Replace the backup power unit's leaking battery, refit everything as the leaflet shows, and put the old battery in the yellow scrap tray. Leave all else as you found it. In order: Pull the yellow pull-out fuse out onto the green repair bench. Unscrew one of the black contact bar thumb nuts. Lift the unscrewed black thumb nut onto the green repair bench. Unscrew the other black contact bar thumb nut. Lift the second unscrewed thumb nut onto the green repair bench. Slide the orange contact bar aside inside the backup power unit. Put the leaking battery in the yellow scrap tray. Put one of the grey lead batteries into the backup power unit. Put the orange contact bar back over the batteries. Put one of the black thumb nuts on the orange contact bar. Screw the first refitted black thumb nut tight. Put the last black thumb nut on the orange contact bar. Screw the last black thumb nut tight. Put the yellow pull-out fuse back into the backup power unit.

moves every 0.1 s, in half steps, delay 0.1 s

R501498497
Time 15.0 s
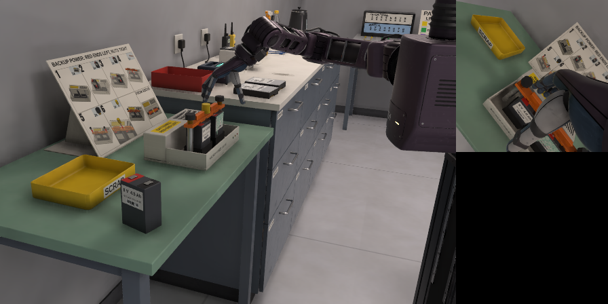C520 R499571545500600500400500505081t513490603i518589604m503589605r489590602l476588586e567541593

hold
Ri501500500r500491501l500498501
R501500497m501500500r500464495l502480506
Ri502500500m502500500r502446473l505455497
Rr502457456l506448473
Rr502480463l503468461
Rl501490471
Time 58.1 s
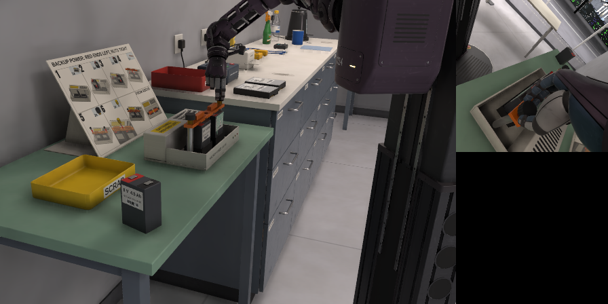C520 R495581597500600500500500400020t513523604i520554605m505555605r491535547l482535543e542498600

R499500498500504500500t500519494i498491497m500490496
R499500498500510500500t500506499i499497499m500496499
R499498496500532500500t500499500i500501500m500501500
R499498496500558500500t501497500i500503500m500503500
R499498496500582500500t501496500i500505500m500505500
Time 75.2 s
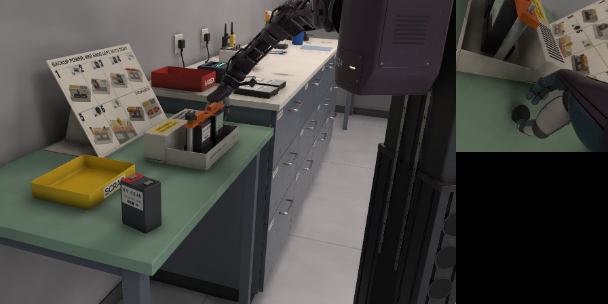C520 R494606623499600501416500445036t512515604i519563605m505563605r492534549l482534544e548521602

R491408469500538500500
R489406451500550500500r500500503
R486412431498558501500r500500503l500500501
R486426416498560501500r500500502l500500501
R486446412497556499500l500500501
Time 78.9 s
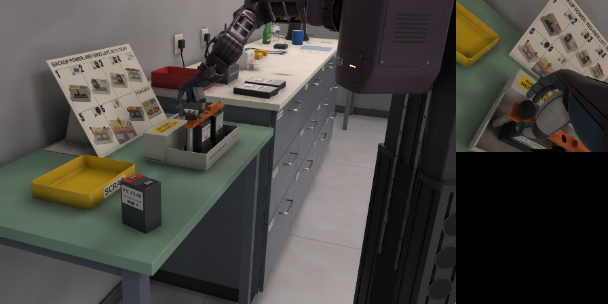C520 R477581544501600500410500543039t512514604i520565605m505565605r492533555l482533550e524513592

hold
R501500497500498500500t500504500i500495500m500495500
R501500497500496500500t500504500i500495500m500495500
R499500498500496500500i500495500m500495500
R499500498500496500500t500503500i500495500m500495500
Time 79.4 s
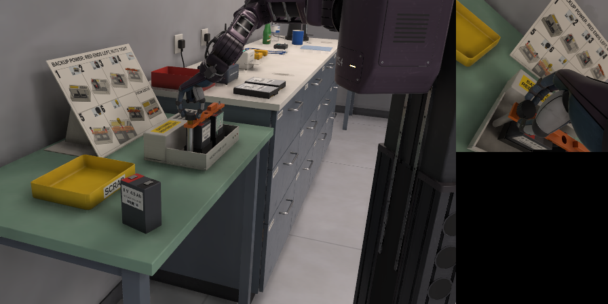C520 R477581544501600500409501542028t512519604i520559605m505559605r492533555l482533550e524513592

R501500497500494500500t500503501i500501500m500501500
R503500497500486500500
R503502497500460500500t501504499i499496499m500496499
R503502497500432500500t501515495i499489497m500489496r500501498l500501499
R504500499500410500500t503526490i498484495m499484494r500500497l500500498
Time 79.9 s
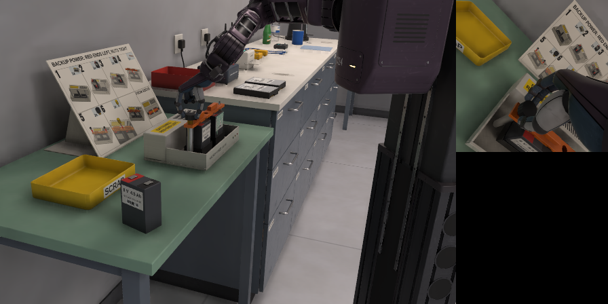C520 R477581544501600500402501521023t513522604i520557605m505558605r492533555l482533550e528513594

R504500499500400500500t502528489i498485495m499484494l501500498
R504498499498406501500i498484495r500500498l501500498
R504498499498416501500m500484494r500500498l501500498
R502498499498424501500r500500498l500500498
R502498499500432500500r500500498l500500498
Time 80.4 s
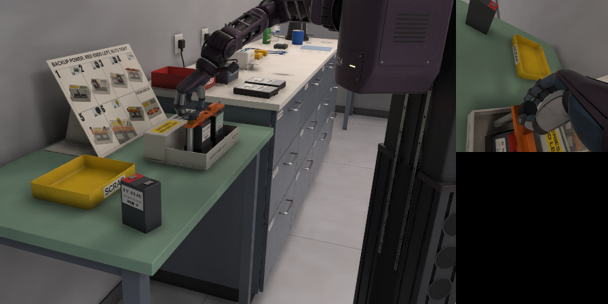C520 R477581544501600501418501443020t513524604i521555605m504557605r492534551l483533547e540512600

R502500499500432500500
R502500499500428500500i497486495m500484493r500500498l500500498
R502500499500418500500
R502500499500404500500e445494477
R499500498498392501500t501527488r499501499l500501499e430496463
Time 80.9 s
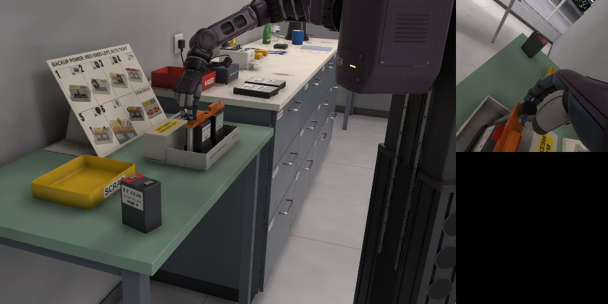C520 R477581544500600501472501404019t513524604i520554605m504556605r492534549l482533544e535512598

R499500498500386500500e420500452
R501500497500384500500e420504445
R501502496500388500500e425504442
R501500496500404500500r500501499l500501500e434490445
R501500496502426499500
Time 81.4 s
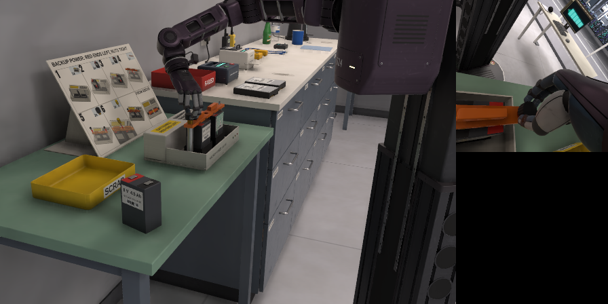C520 R477581544499600499566499425019t514523604i520553605m504555605r491534548l482534543e516512586

R501500496502458499500
R501500496503484501500t499527489m500486494r500501499e483478481
R501500496503496501500
hold
R501498497500500500500
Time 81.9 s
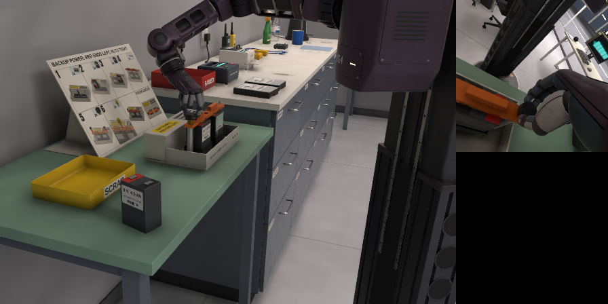C520 R477581544500600499583500445019t514522604i520553605m504555605r492536547l482535543e508507579

hold
hold
hold
R501500496503504501500t498525490i498488496m500487494
R501500496503510501500t499512497i499495499m501494498
R501500496501534502500t500499500i500501500m500501500
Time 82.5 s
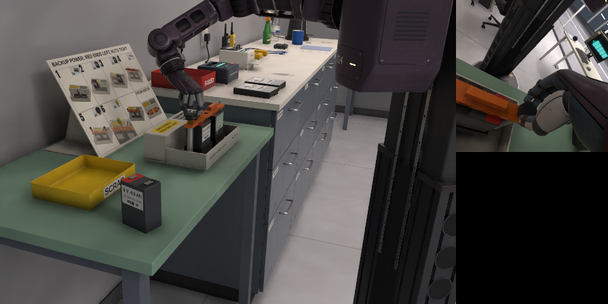C520 R477581544500600499582500443020t513522604i520554605m504555605r492536547l482535543e509507579

R501500496500562500500t501498500i500503500m500502500
R501500497500588500500t500496500i500504500m499504500
R503500497502602499500t500494500i500507500m500507500r500500501l500499502
R504498499500608500500i500507500m501506500r500498505l500499503e580512559
R502498499501612502500t500497500i500504500m501503500r500499504
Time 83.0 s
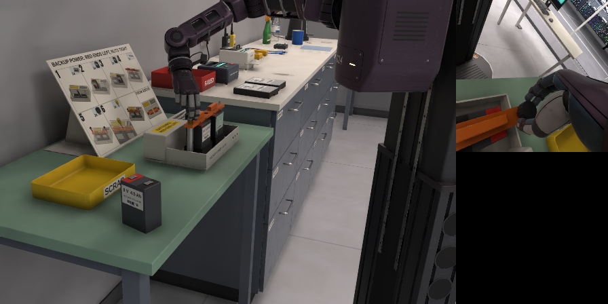C520 R477582543500600501528500404032t513516604i520560605m504561605r492536547l482534544e519508589

R501498497501606502500t499500500l501498503
R502498495499596503500r500498503l501498503
R502498495498582501500r500498503
R501496497498570501500
R501498497500560500500
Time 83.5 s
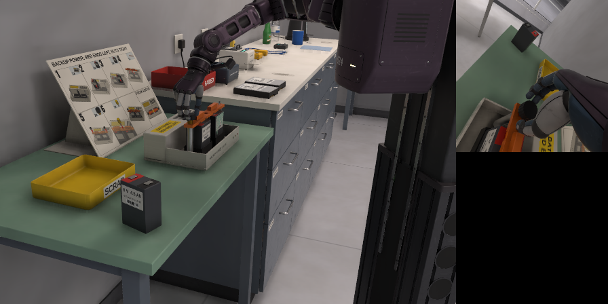C520 R477581544500600501445501416035t512515604i520563605m505563605r492533553l482532548e537510599

R501498496500558500500r500501501l500501501
R499500496500562500500
R499500496500566500500
R499500496501574502500r500500501l500500501
R497498497501582502500r500500501
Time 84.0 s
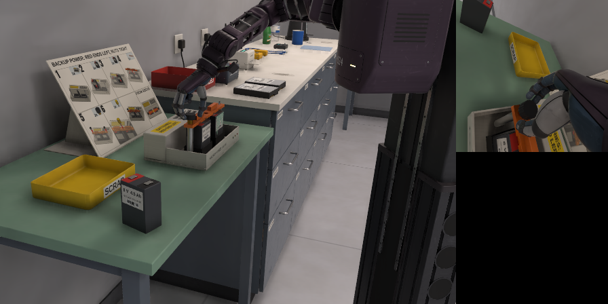C520 R477581544501600501409501460035t512515604i520563605m505563605r492534555l482533550e540512600

R497500499501590502500
R499500498500592500500
R499500498500582500500
R499498498502564499500e447496470
R502498499502536499500e467494480
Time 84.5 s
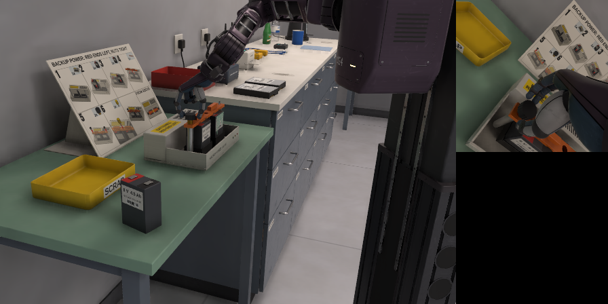C520 R477581544500600500406500533035t512515604i520563605m505563605r492533555l482533550e527512594

hold
R502500499
R501500497500500500500
hold
hold
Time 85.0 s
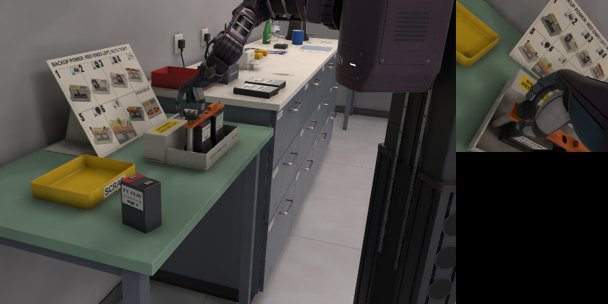C520 R477581544500600500410500543035t512515604i520563605m505563605r492533555l482533550e523511591

hold
hold
R502500499
R503500501
hold
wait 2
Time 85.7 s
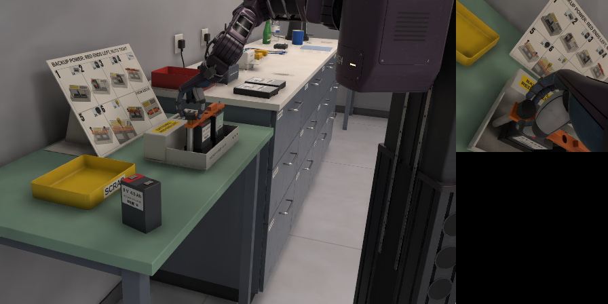C520 R477581544500600500410500543035t512515604i520563605m505563605r492533555l482533550e523511592

R499500498t500505500i500496500m500495500
R499500498500498500500
R501500497i500496500m500495500
R501500497500496500500t500503500i500496500m500495500
R501498497500492500500t500503500i500496500m500495500
R501498497500486500500t500503500i500501500m501500500
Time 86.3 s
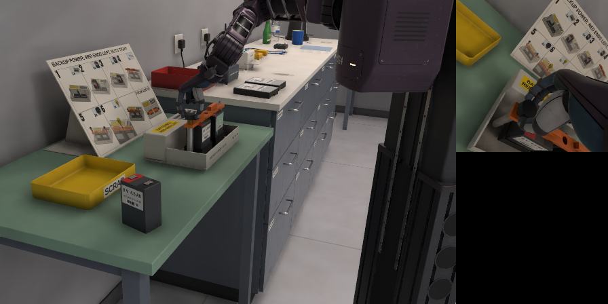C520 R477582544501600500409501541025t513520604i520558605m505557606r492533555l482533550e524511592

R503498497500460500500t500504499i500498499m500497498
R503498497500432500500t501514496i499493498m500493497r500500498l500500498
R504500499501412502500t502523492i499488497m499487495l501500498
R504500499500402500500t502524491i498487496m500486494r500500497
R504500499500406500500m500486494l501500498
